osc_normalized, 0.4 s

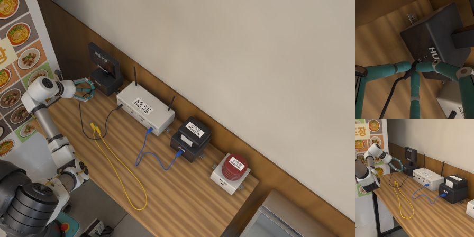R 617 116 48, 69 -18 -70, 19 -89 42, 9, tips 0 -14 201, 8 4 200, -8 5 200. Base. Camera -18 -569 1335, 48 18 -86, 49 -86 10

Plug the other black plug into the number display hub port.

[0.020, -0.022, 0.001, -0.007, -0.008, -0.056, 1.00, 0.000, 0.000, 0.000, 0.000, 0.000, 0.000, 0.000, 0.000, 0.000, 0.000, 0.000, 0.000]
